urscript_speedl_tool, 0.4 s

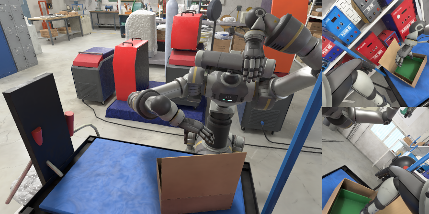R 145 477 588, 29 96 -7, 93 -29 -21, 81, tips 12 -10 103, 18 88 105, 4 90 105, -10 90 102, -23 85 87. L 304 244 678, 0 100 0, 24 0 97, 81, tips 13 10 103, 18 -89 104, 3 -89 105, -11 -90 102, -24 -88 86. Camera 1535, 0 49 87, 100 -1 0

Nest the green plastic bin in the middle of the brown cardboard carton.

speedl(in_tool([0.020, -0.057, -0.059, 0.06, -0.04, 0.17]), a=5) # right
rq_move(0) # right
set_thumb([0.000, 0.000, 0.000]) # right
set_index([0.000, 0.000, 0.000]) # right
set_middle([0.000, 0.000, 0.000]) # right
set_ring([0.000, 0.000, 0.000]) # right
set_little([0.000, 0.000, 0.000]) # right
speedl(in_tool([0.000, 0.000, 0.000, 0.00, 0.00, 0.00]), a=5) # left
rq_move(0) # left
set_thumb([0.000, 0.000, 0.000]) # left
set_index([0.000, 0.000, 0.000]) # left
set_middle([0.000, 0.000, 0.000]) # left
set_ring([0.000, 0.000, 0.000]) # left
set_little([0.000, 0.000, 0.000]) # left
